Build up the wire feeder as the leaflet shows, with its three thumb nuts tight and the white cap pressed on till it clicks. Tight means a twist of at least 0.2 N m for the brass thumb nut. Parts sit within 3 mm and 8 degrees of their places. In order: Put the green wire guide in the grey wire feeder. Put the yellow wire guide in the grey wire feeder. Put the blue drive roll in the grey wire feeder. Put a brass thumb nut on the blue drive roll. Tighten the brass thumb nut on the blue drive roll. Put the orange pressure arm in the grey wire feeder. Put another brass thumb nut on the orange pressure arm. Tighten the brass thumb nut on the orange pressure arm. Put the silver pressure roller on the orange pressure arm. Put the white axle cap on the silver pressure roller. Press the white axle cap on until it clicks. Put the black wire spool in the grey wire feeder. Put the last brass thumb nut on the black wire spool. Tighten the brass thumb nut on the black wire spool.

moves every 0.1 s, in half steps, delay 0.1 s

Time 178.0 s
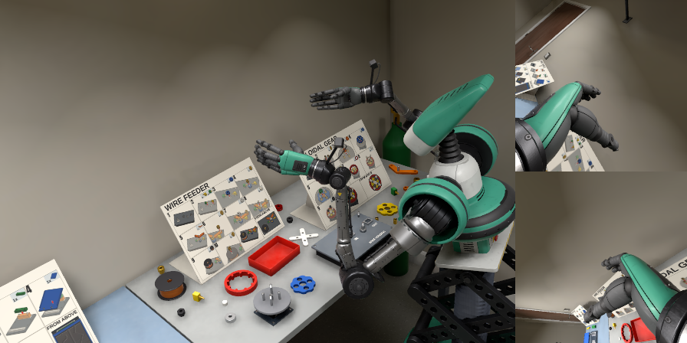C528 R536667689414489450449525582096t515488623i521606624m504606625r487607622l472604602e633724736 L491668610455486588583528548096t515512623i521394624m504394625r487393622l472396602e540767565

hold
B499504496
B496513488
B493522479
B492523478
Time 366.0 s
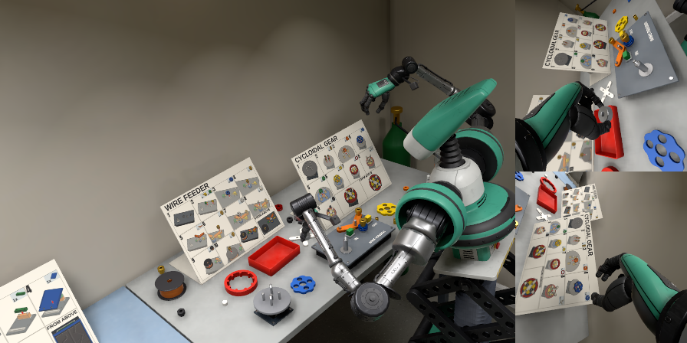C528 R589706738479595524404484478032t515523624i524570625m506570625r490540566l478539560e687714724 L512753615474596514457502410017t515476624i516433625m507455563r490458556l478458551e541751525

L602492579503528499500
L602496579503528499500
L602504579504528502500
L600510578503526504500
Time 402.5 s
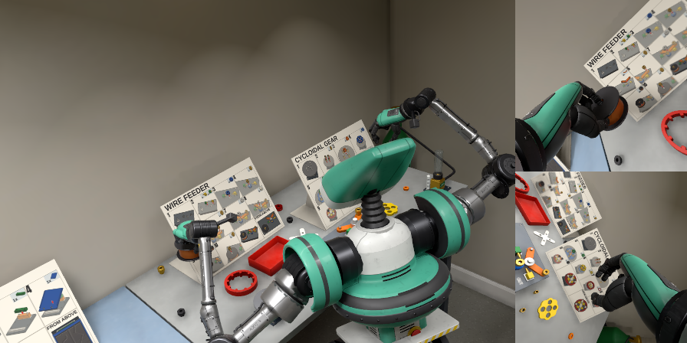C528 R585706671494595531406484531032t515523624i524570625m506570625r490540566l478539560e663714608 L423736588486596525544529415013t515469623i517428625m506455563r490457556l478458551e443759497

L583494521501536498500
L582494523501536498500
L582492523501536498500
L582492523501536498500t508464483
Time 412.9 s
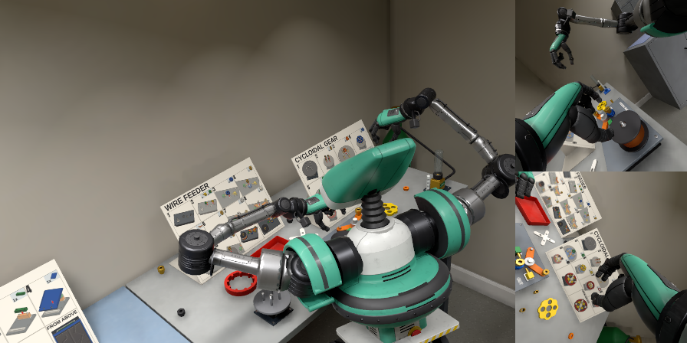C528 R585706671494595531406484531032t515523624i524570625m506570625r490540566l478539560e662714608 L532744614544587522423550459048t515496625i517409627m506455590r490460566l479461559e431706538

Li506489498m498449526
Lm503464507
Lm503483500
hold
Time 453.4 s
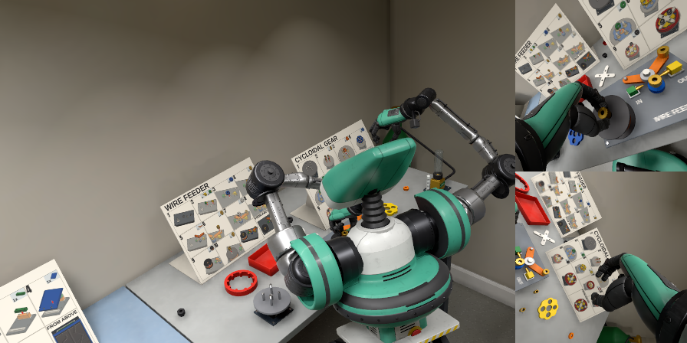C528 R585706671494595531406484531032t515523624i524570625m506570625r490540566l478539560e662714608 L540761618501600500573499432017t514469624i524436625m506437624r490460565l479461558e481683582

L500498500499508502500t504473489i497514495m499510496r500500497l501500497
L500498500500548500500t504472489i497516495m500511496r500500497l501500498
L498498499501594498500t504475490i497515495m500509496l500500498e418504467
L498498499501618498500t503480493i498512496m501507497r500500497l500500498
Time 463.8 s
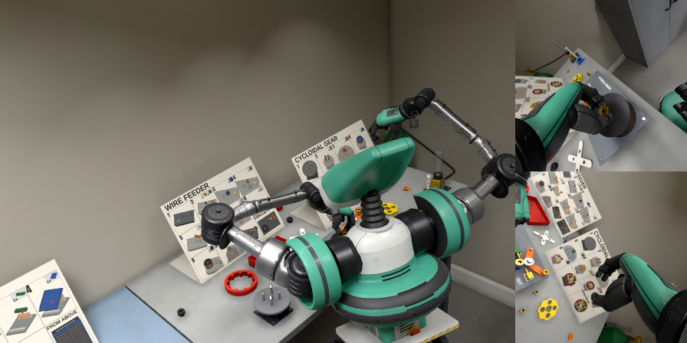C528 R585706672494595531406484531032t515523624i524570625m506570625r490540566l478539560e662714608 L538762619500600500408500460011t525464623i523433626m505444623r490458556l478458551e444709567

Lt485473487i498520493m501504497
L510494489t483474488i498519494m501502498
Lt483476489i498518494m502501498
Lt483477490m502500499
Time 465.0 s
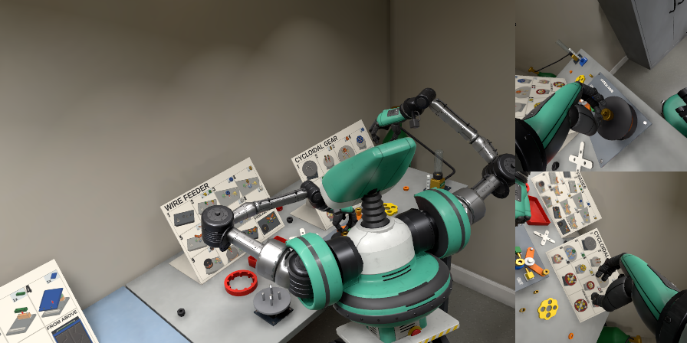C528 R585706671494595531406484531032t515523624i524570625m506570625r490540566l478539560e663713608 L540760619501600501414502449008t505459620i523429626m505441623r490457556l478458551e444707566

L500508491t511524505i500497500m501488501r500502506l501502505
Lt513525504i500501499m501491501r500501504l501503504
Lt506509501i500503500r500502505l501502504
L501484498t500498500i500503500m501499501r500501504l500500503
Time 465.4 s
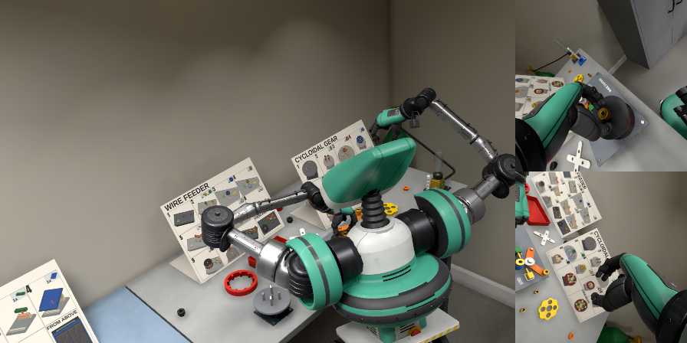C528 R585706671494595531406484531032t515523624i524570625m506570625r490540566l478539560e663714608 L540761618501600500414501449040t518484624i523428625m506430624r490459562l479461556e444707566

L501464498t497493500r500502503
L496450498r500500502l500500502
L490448497502498501500r500500502
L467454490506498501500e478482463
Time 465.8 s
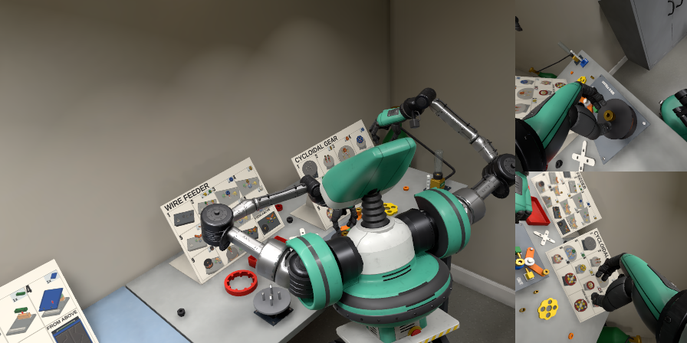C528 R585706671494595531406484531032t515523624i524570625m506570625r490540566l478539560e663713608 L539752617501600500414501449033t515477624i523429626m507429625r490460565l478460559e444704565

L441462480513496502500
L420468472518496500500
L409472467520496501500
L407474468518494500500
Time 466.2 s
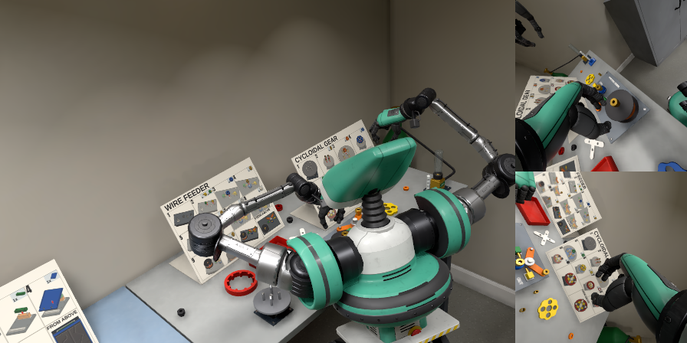C528 R585706671494595531406484531032t515523624i524570625m506570625r490540566l478539560e663713608 L524745613500599512416507447033t515477624i523429626m507429625r490460566l478461559e434705547

L409474468518494500500
L417476470518496500500
L427480475515496501500
L446486482511496501500
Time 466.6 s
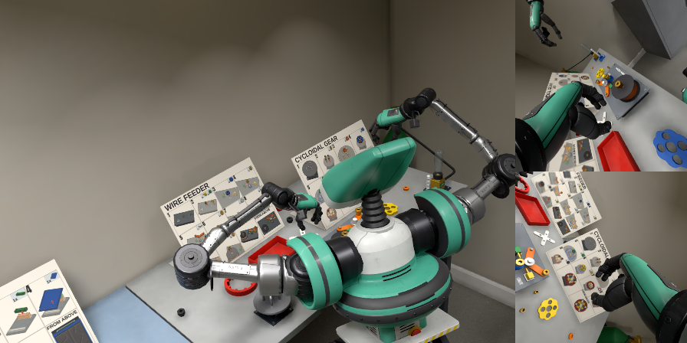C528 R585706671494595531406484531032t515523624i524570625m506570625r490540566l478539560e663713608 L506740607500597526418514445033t515477624i523429626m507429625r490460566l478461559e428712524

L464490487
L481494493502500501500
L494498499
hold
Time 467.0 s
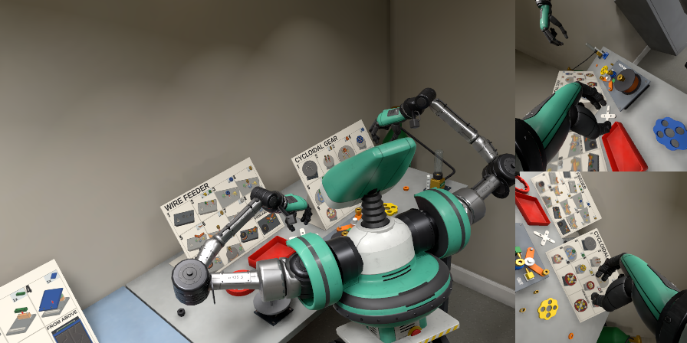C528 R585706671494595531406484531032t515523624i524570625m506570625r490540566l478539560e663713608 L501738605500596528418516445033t515477624i523429626m507429625r490460566l478461559e428714517

hold
hold
hold
hold
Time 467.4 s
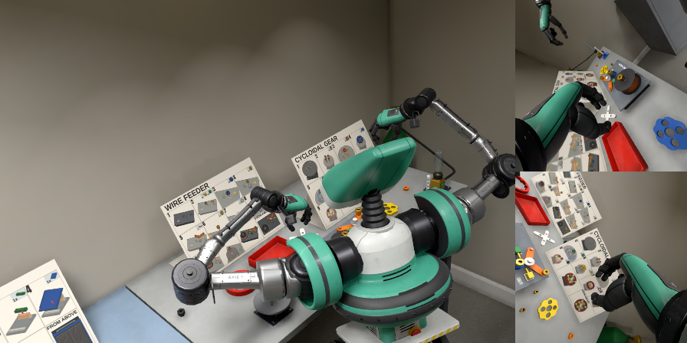C528 R585706671494595531406484531032t515523624i524570625m506570625r490540566l478539560e663713608 L501738605499596528418516445033t515477624i523429626m507429625r490460566l478461559e428714517

hold
hold
hold
hold
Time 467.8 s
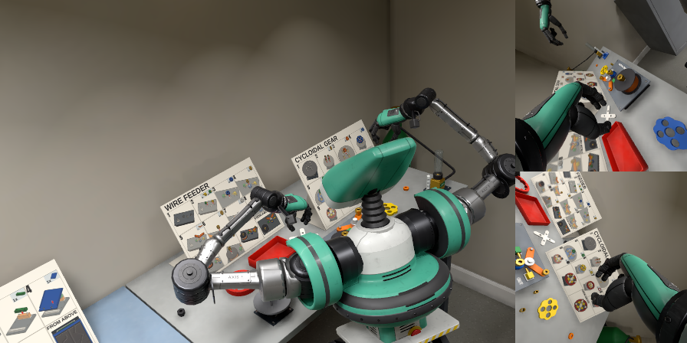C528 R585706671494595531406484531032t515523624i524570625m506570625r490540566l478539560e663713608 L501738605499596528418516445033t515477624i523429626m507429625r490460566l478461559e428714517

done
